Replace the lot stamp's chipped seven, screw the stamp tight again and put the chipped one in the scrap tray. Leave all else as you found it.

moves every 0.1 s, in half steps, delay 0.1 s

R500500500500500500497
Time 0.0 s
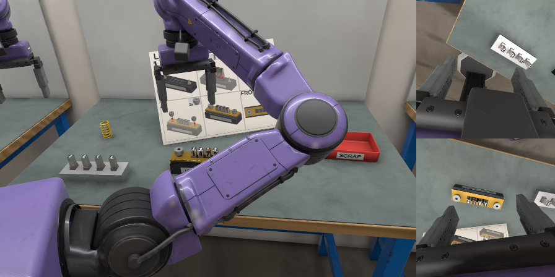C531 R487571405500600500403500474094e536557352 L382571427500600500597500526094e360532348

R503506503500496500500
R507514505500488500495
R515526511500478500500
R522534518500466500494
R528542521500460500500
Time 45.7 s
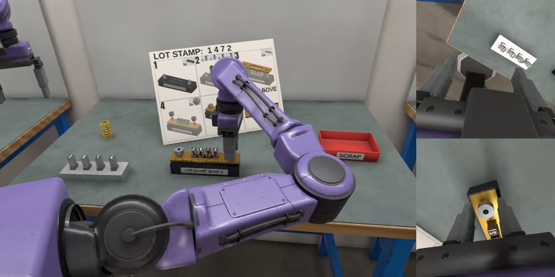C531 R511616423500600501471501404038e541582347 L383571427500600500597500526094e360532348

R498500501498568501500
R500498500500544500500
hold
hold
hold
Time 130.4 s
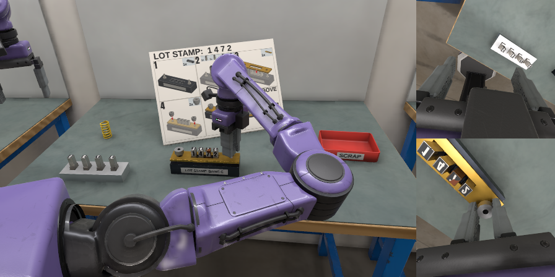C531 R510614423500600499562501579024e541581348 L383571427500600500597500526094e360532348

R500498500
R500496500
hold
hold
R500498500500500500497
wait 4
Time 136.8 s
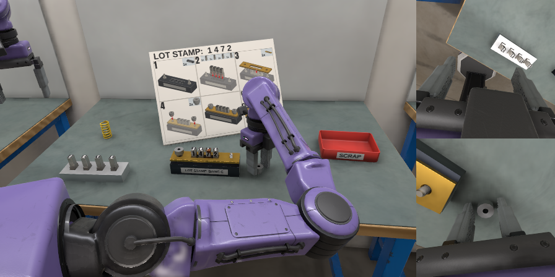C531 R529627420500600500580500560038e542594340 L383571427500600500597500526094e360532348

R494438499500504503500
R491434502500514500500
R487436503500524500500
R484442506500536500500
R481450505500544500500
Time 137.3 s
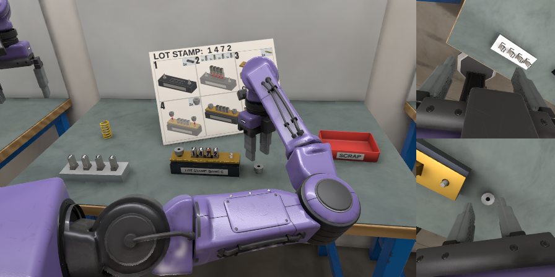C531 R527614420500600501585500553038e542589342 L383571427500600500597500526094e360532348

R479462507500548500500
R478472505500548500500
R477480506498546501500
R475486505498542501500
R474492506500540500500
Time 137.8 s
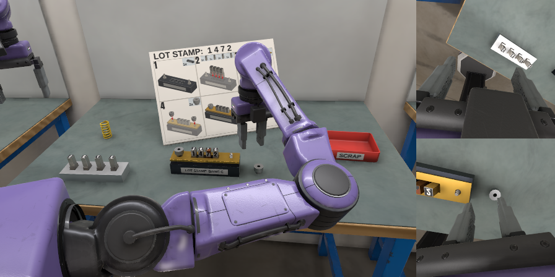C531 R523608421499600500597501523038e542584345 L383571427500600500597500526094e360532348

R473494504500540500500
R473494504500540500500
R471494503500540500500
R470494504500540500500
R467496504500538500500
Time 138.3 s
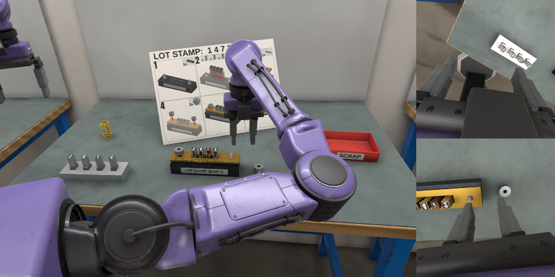C531 R518606422500600500600500495038e541581347 L383571427500600500597500526094e360532348

R467496504500538500500
R465496505500540500500
R466496502500540500500
R466496502500540500500
R464496501498540501500
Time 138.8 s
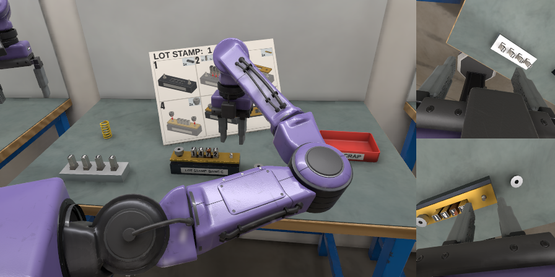C531 R511606423500600500595500468038e540579349 L383571427500600500597500526094e360532348

R464496504498540501500
R464496504500540500500
R464498504500538500500
R464498504500538500500
R463500505500540500500
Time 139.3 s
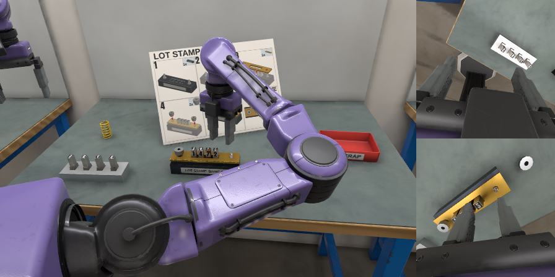C531 R504605424500600500582500443038e539576352 L383571427500600500597500526094e360532348

R464500504500540500500
R464500504500540500500
R464500504500540500500
R464500504501540502500
R464500504501540502500
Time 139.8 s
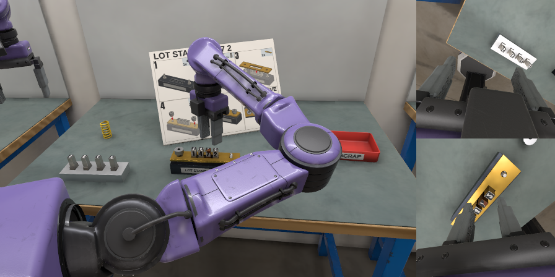C531 R497605425500600500563500422038e538573355 L383571427500600500597500526094e360532348

R464500504500538500500
R464500504500538500500
R464500504500540500500
R464500504500540500500
R464502504500540500500
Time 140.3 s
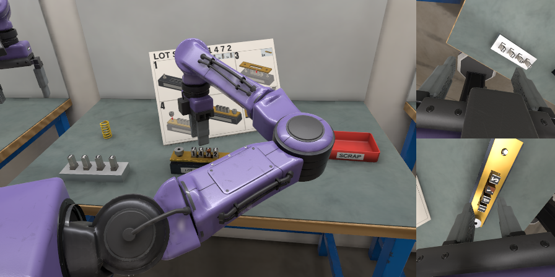C531 R489605426500600500539500408038e536569358 L382571427500600500597500526094e360532348

R464502504500540500500
R463502505500540500500
R464502506500540500500
R464502506501538502500
R463504505501538502500
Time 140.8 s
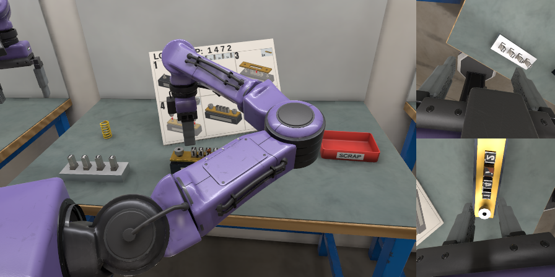C531 R482606427500600500511500401038e533565361 L383571427500600500597500526094e360532348

R463504505501538502500
R468504503498532501500
R476502502498526501500
R486502501
R493500501500508500500
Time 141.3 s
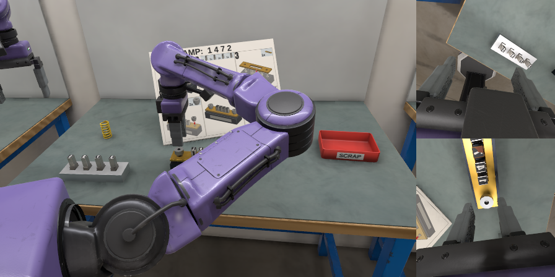C531 R476607428500600500488500401038e530562364 L382571427500600500597500526094e360532348

R497500500
hold
hold
R499506498500504500503
R499514498500508500500
R499524498500512500500
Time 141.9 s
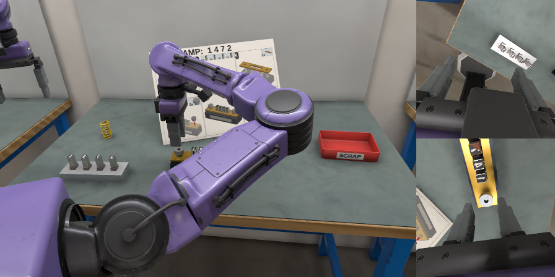C531 R475607428500600500485500401041e530561365 L382571427500600500597500526094e360532348

R497532500500516500493
R497536500500518500500
R497538500500520500500
R499532498500518500500
R499524498500514500500e503514500
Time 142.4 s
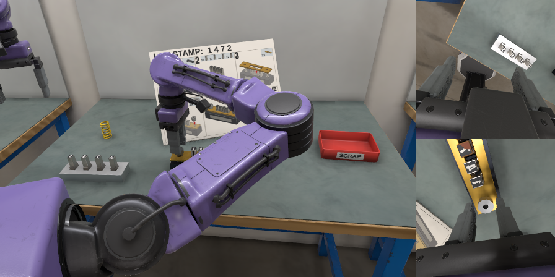C531 R475614428500600500474500403034e530562365 L382571427500600500597500526094e360532348

R499514498
hold
R500502500
hold
hold
R500500500500500500466
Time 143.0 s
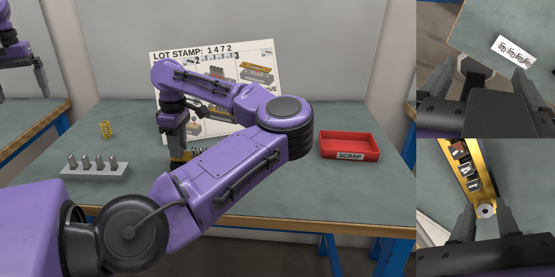C531 R475616427500600500469500405034e530564365 L382571427500600500597500526094e360533348

hold
hold
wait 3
R499500498500496500500
R499500498500492500500
R499500498500488500500
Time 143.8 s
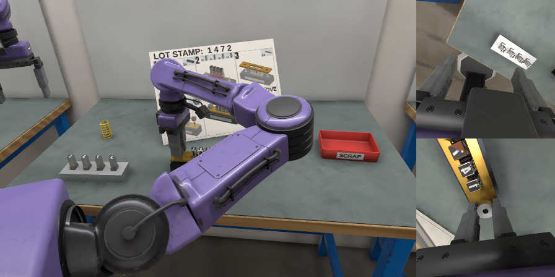C531 R475616428500600500470500405024e530564365 L383571427500600500597500526094e360533348

R499500498500488500500
R499500498500486500500
R499500498500488500500
R500500500500486500500
R500500500500488500500
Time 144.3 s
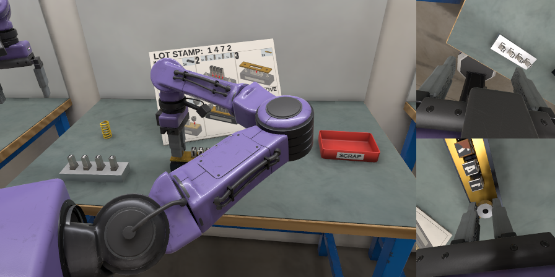C531 R475616428500600500478500402024e530564365 L383571427500600500597500526094e360533348

R500500500500486500500
R500500500501488502500
hold
hold
R500500500500498500500
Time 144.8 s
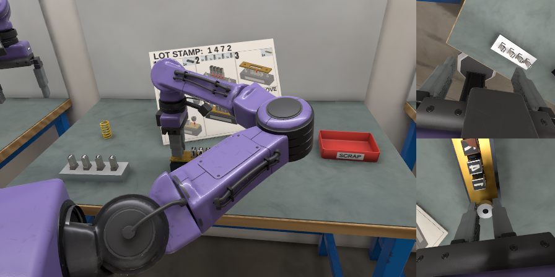C531 R475616428499600500486500401024e531565365 L382571427500600500597500526094e360533348

hold
hold
hold
R500500500500500500506
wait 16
R500500500500492500500
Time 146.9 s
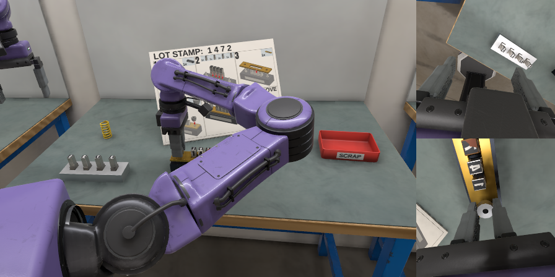C531 R475616428499600500486500401024e531565365 L382571427500600500597500526094e360533348

R500500500502480499500
R500500500502468499500
R500500500500462500500
R500500500500460500500
R500500500500460500500
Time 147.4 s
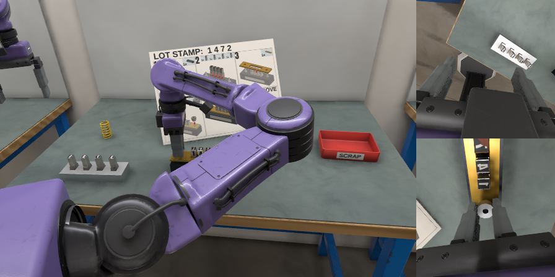C531 R475616428500600500503500400024e531565365 L382571427500600500597500526094e360533348

R500500500500458500500
R500500500500458500500
R500500500500458500500
R500500500500460500500
R500500500500460500500
